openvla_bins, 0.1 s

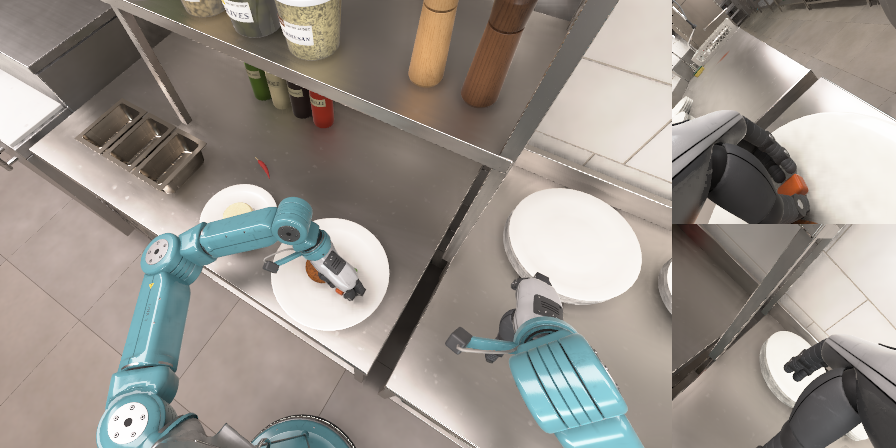R 252 141 529, 5 46 89, 54 -76 36, 96, tips 15 -12 123, 21 106 124, 4 106 125. L 10 143 799, 5 46 89, -84 -46 29, 25, tips 15 -27 124, 21 -66 126, 4 -67 125. Camera 805, -5 -46 -89

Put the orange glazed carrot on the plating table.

128 128 128 128 128 128 255 128 128 128 128 128 128 128 128 128 128 128 128 128 128 128 66 128 128 128 128 128 128 128 128 128
